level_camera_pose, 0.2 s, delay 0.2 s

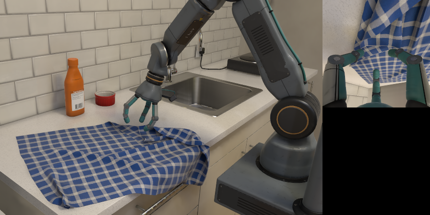R -56 446 1012, -30 95 -8, -22 -15 -96, 64, tips 0 -40 146, 35 20 146, -34 20 147. Camera 1412, 2 36 93, 100 -5 0
R486612503470595492478485404064t500500500i500500500m500500500

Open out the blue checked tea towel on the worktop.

R487615502470595492478485404051t500506499i492496499m509495498
